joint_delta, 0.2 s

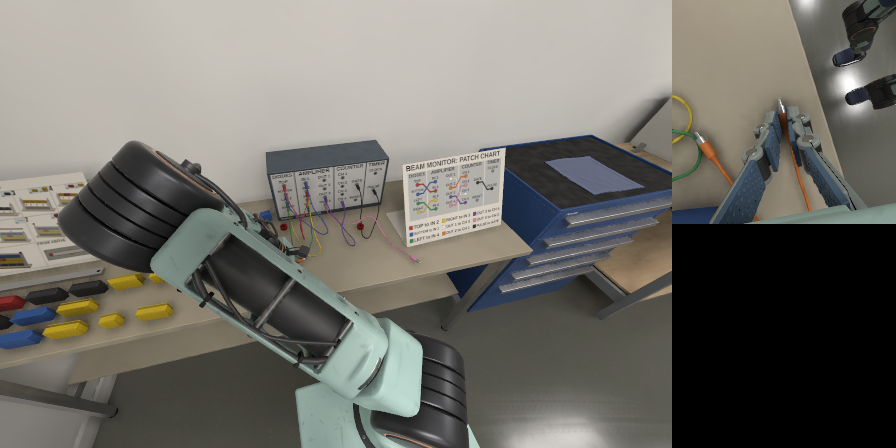R joints -59 49 -37 113 16 38 110, 413 112 23, -3 -36 -93, -100 7 0, 10. Torso joints 418. Base. Head -14 46. Camera -2 115 706, 68 -17 -72, -25 -97 0

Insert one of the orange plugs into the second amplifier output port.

R492484489504492513501495 B500500500 E500500
